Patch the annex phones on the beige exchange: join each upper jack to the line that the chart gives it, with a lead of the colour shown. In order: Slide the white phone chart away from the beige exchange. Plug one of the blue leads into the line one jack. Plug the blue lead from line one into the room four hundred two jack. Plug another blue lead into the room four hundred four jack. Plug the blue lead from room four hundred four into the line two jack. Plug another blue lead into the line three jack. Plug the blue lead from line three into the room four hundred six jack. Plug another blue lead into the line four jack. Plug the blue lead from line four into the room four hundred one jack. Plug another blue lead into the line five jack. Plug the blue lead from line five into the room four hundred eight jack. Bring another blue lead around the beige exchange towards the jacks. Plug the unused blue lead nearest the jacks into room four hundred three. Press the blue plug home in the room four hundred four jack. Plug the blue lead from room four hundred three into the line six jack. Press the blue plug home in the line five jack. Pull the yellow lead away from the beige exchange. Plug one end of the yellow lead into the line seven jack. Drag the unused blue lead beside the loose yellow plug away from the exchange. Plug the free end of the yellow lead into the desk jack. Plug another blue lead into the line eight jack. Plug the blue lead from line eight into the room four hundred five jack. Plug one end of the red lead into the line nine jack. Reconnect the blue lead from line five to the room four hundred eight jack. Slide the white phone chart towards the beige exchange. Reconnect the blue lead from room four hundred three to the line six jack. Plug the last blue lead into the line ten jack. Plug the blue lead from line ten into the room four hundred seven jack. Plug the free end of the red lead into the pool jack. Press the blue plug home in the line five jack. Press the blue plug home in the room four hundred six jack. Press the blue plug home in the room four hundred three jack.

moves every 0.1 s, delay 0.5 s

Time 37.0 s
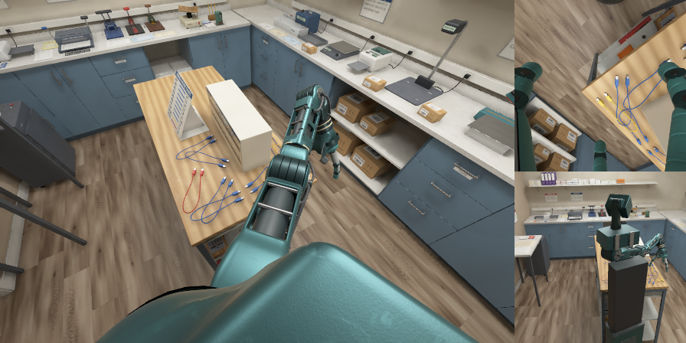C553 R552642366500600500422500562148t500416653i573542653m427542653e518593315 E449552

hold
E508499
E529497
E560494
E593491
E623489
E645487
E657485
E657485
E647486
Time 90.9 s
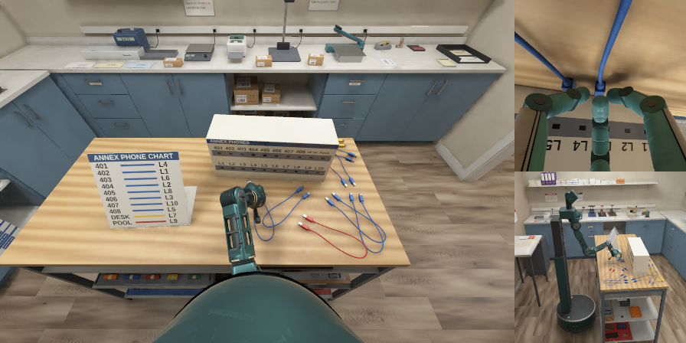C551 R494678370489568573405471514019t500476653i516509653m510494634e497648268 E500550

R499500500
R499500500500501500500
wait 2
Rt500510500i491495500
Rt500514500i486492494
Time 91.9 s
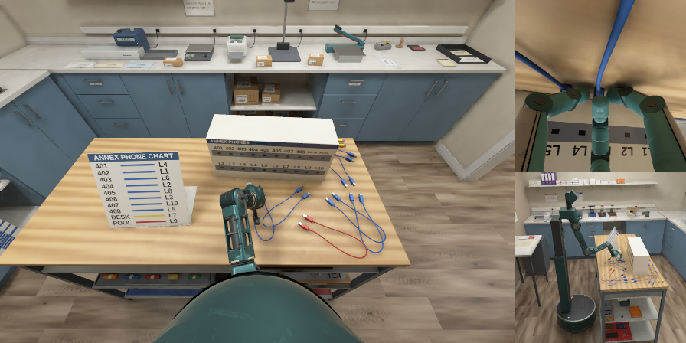C551 R493680370490568573405471514019t500476653i516509653m510494634e497649267 E500550

Rt500529485
Rt500529483
Rt500526484
hold
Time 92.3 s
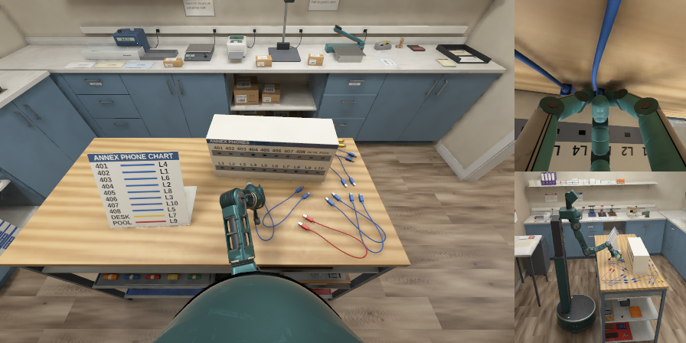C551 R493680370490568573405471514010t500484656i510506652m510494634e497649267 E500550

hold
hold
R500497501
R500493501
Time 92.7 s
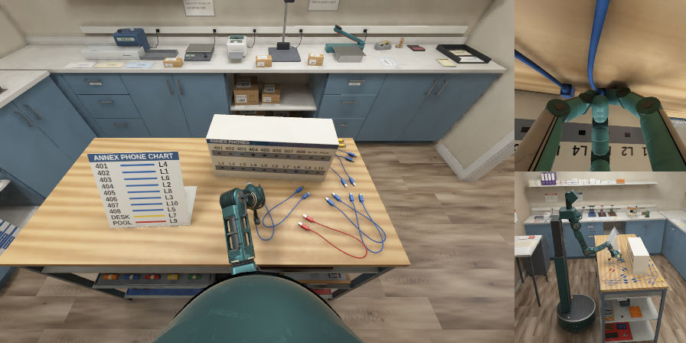C551 R493680370490568573405471514009t500489655i514508654m510494634e497649267 E500550

R500488500
R500486498
R499484496
R499484495
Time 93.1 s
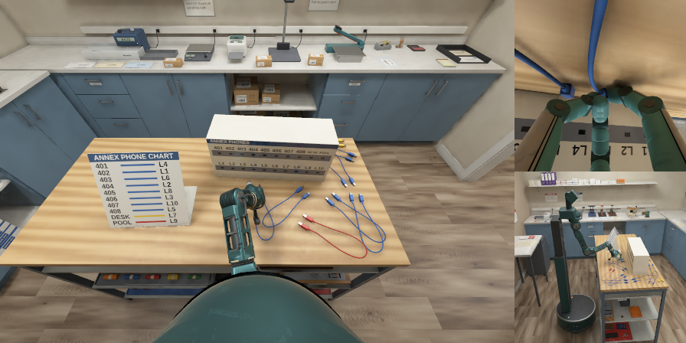C551 R493680370490568573405471514008t500492653i516509654m510494634e497649267 E500550

R499489497
hold
hold
hold
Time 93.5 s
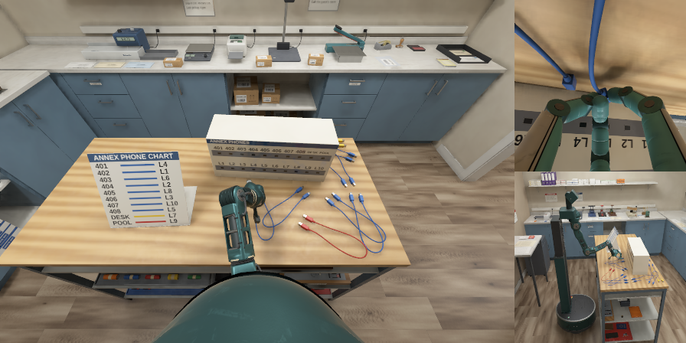C551 R493676370490568573405471514009t500493653i516509654m510494634e496648268 E500550

R498498500499500503500
R496496499499501507500
R494494499498502512500
R493494499498503516500
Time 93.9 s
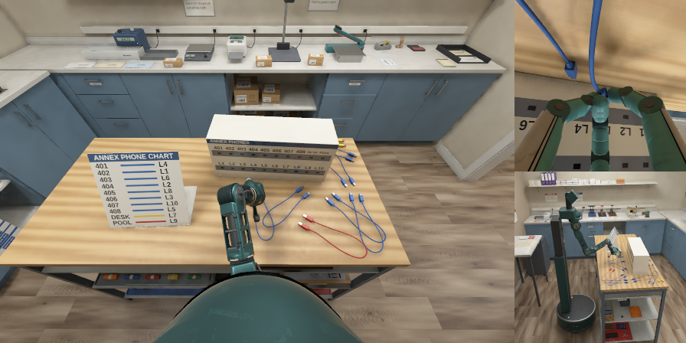C551 R493671368490568573405471514009t500493653i516509654m510494634e496648268 E500550

R492494500498503518500
R491495500498503518500
R491495501498503517500
R491495500497502517500
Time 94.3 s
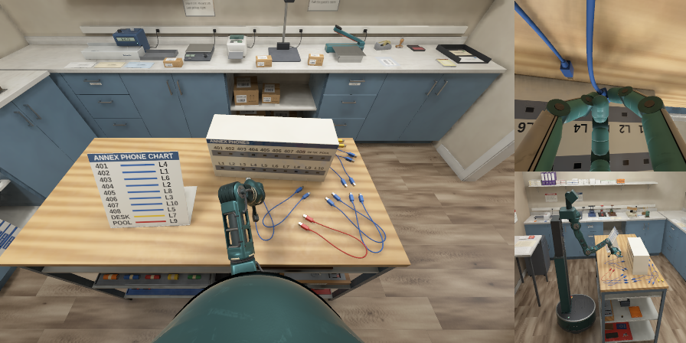C551 R492670368486568572408465516009t500493653i516509654m510494634e496648269 E500550

R491495500497502517500
R491495501498503518500
R491497502498503518500
R492498501498503517500
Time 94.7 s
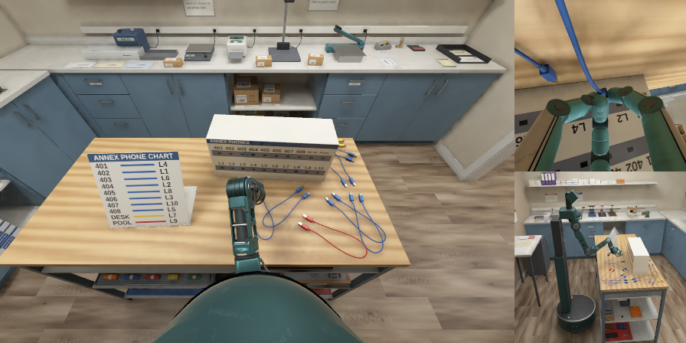C551 R488668368473565571420444521009t500493653i516509654m510494634e498647271 E500550

R492498500498502517500
R492498500497503517500
R491499500497503518500
R491500501498503518500
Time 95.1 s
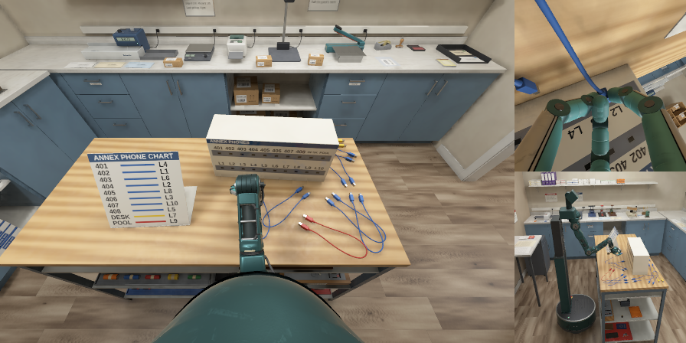C551 R484666368460559570437427526009t500493653i516509655m510494634e500647273 E500550

R491501500498503517500
R492501501498503517500
R491501501498502517500
R491501501498502518500
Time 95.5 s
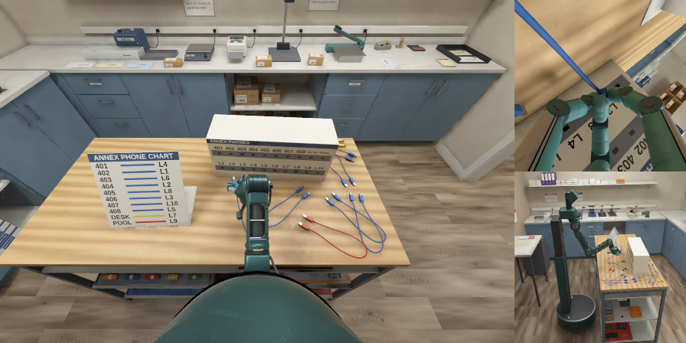C551 R480665368450551570458415532008t500493653i516509655m510494634e502647273 E500550

R491501502498503518500
R492502502498503517500
R492503503498503517500
R491504503498502517500
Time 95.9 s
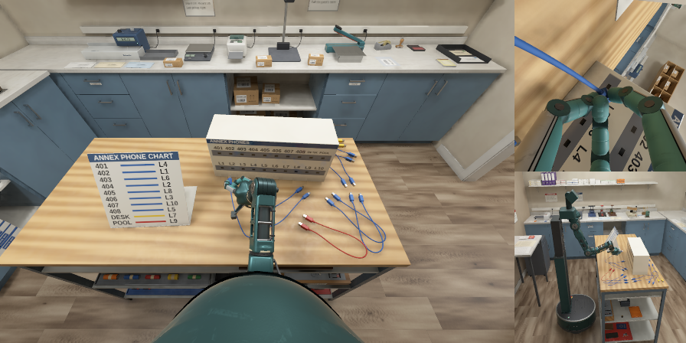C551 R476665369441540571482409536008t500493653i516509655m510494634e504647272 E500550

R490504503497502517500
R490504503497503518500
R490504504498503518500
R490505504498503517500
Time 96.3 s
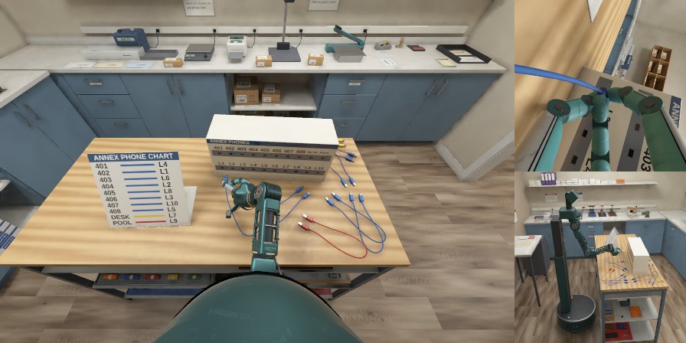C551 R472665370436526572506408539008t500493653i516509655m510494634e505648271 E500550

R490504504498503517500
R491505504498503516500
R493504503498502513500
R496503502499501508500
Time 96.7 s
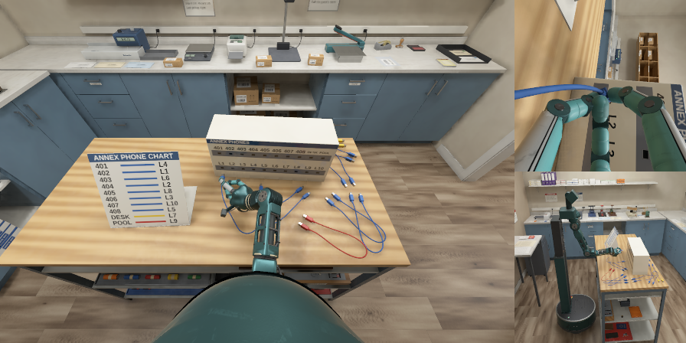C551 R468666371434513574531415542008t500493653i516509655m510494634e505648270 E500550

R498501500500501504500
hold
hold
hold
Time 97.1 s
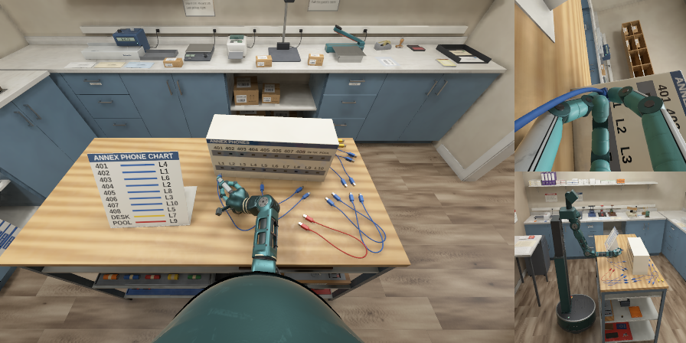C551 R464668373436500576551426543008t500493653i516509655m510494634e505648271 E500550

hold
hold
hold
R501501503500499501500
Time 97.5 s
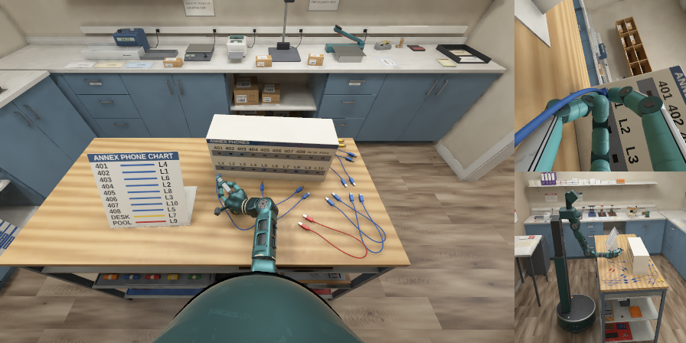C551 R463668373437496577556429543008t500493653i516509655m510494634e505647271 E500550

R501503507500498503500
R502504512500498504500
R502505515500498505500
R502505517500497506500
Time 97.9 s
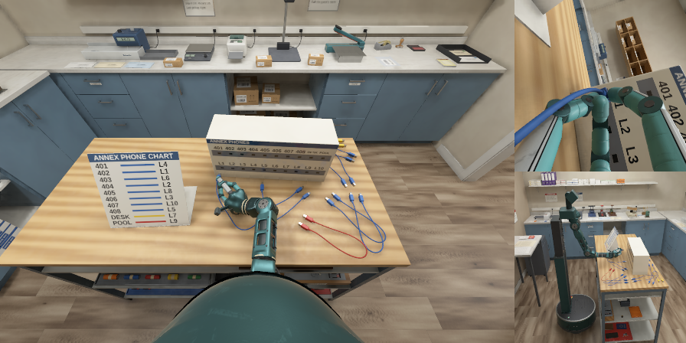C551 R463668373436497577556429543008t500493653i516509655m510494634e505647271 E500550

R502505516500497506500
R502504512500498504500
R502503507499499502500
hold
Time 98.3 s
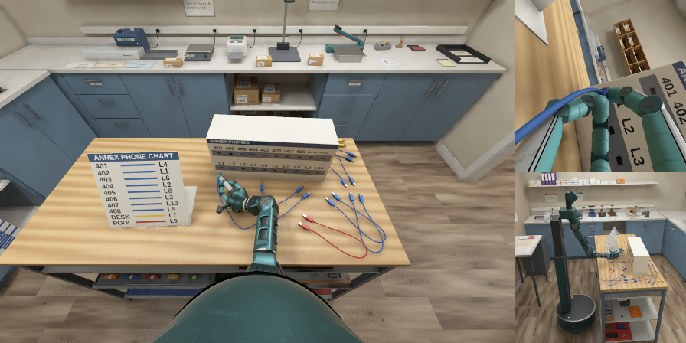C551 R464670376435494576558431544008t500493653i516510655m510494634e505646276 E500550

hold
hold
R501502501
R501503502
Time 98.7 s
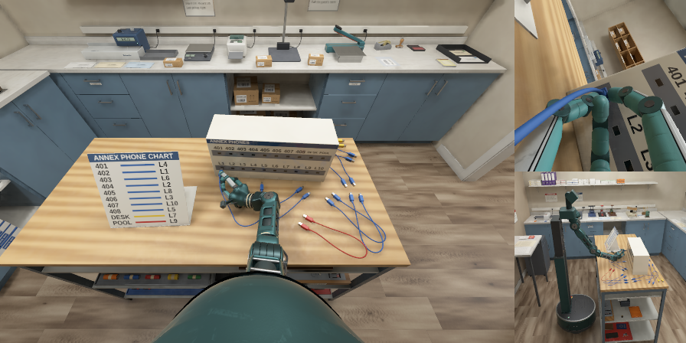C551 R464671382433489573561436546008t500493653i516510655m510494634e507639287 E500550

R501503503502499501500
R500503503
R500503503
R500503504
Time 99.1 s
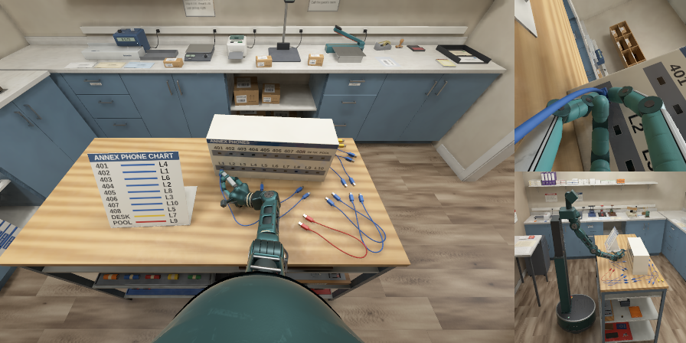C551 R464671383433491574561436547008t500493653i516510655m510494634e507638289 E500550

hold
hold
hold
hold
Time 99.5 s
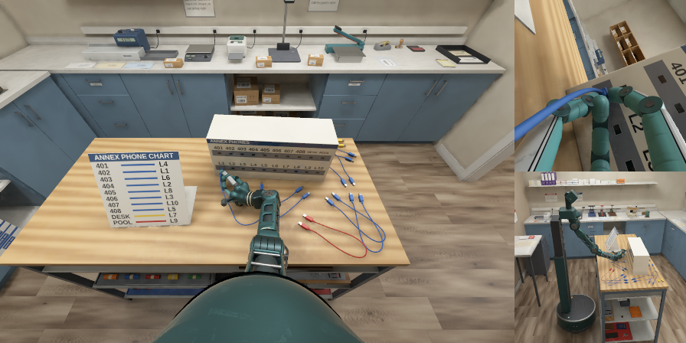C551 R465671385433491574561436547008t500493653i517510655m510494634e508637292 E500550

hold
hold
R499502501
R499502502499500502500
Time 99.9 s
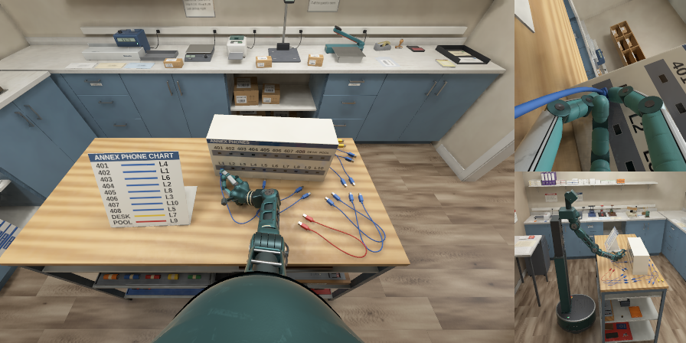C551 R465671385433491573560436547008t500493653i517510655m510494634e508636293 E500550

R500501502498500502500
R499501502499499502500
R499501503
R500501504500500501500
R500501505
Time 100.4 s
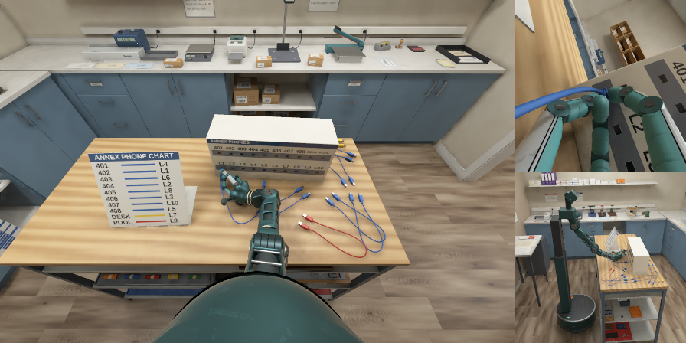C551 R465671385433491573560436548008t500493653i517510655m510494634e508636293 E500550

R500501505
hold
hold
hold
